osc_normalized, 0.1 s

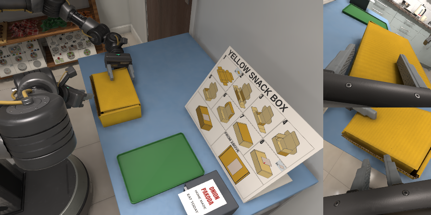R 452 -44 926, 49 53 -69, 70 -71 -5, 26. L 602 59 880, -2 -99 -16, -96 -2 28, 80. Base. Camera 543 -664 1528, 20 61 -77, 95 -31 0

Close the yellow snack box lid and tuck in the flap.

[-0.010, -0.142, 0.018, 0.092, 0.039, -0.051, 0.53, 0.011, 0.092, 0.052, -0.001, 0.024, 0.000, -0.45, 0.000, 0.000, 0.000]
